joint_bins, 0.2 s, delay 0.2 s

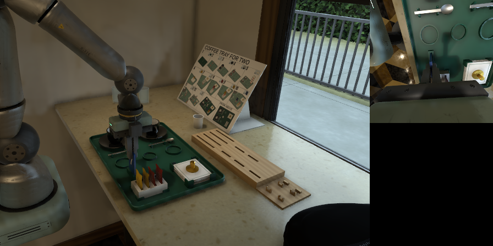R joints 7 -3 -9 137 -1 46 75, 327 -87 85, -1 0 -100, 100 -2 -1, 4. Torso joints 521. Base. Camera 39 -835 566, 48 77 -43, 86 -51 3

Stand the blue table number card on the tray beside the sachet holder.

128 130 128 129 128 125 127 0 128 128 128 128
